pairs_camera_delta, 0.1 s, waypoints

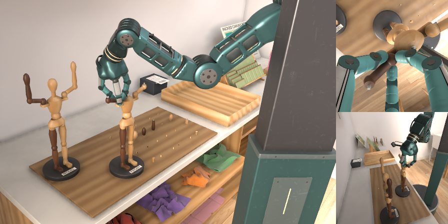R -163 -45 1094, 7 80 60, 97 9 -23, 15, tips 0 -16 152, 13 7 152, -14 8 153. Base. Camera 785, 6 -89 -46

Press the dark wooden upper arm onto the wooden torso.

position x=-1 y=-1 z=-1 grip=+3 thumb thumb_x=+0 thumb_y=-1 thumb_z=-1 index index_x=+1 index_y=+1 index_z=-1 middle middle_x=-1 middle_y=+1 middle_z=-1 | base forward=+0 left=+0 turn_left=+0.0
